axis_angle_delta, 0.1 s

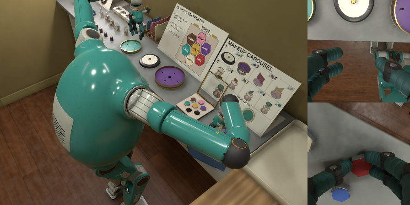R 373 -340 819, 0 2 -100, -50 87 2, 18, tips 0 -17 143, 12 15 145, -12 21 146. L 357 300 1041, -1 1 -100, -1 -100 -1, 42, tips 0 30 145, 12 -29 146, -12 -29 146. Base. Camera -300 -774 1850, 39 56 -73, 81 -58 -1

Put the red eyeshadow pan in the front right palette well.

right position: 0.2 1.3 2.3; rotation: 0.00 0.00 1.00 1.5; gripper: 0.3; thumb: 0.0 1.5 -0.6; index: 0.0 -0.9 -0.2; middle: 0.0 -1.7 -0.5
left position: 0.0 0.0 0.0; gripper: 4.3; thumb: 0.0 0.0 0.0; index: 0.0 0.0 0.0; middle: 0.0 0.0 0.0
